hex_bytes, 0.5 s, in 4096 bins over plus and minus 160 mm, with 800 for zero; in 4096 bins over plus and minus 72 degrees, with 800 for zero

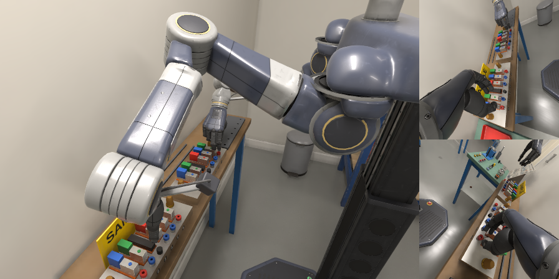R 41 509 790, 0 100 0, -29 0 -96, 19, tips 15 30 124, 24 64 126, 7 64 125, -10 40 64, -21 39 59. L -101 402 325, 0 100 0, 24 0 -97, 27, tips 15 -26 124, 24 -67 125, 6 -67 125, -10 -40 66, -21 -39 59. Base. Camera 581, 1 52 85, 100 -2 0

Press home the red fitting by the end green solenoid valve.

7FD7FB7E8800800800C449538B87C681A93B7F38008D282D7FA7FF8837FF7F8824800800800800800800B7C800800800800800800800800800800800800800800800800800800
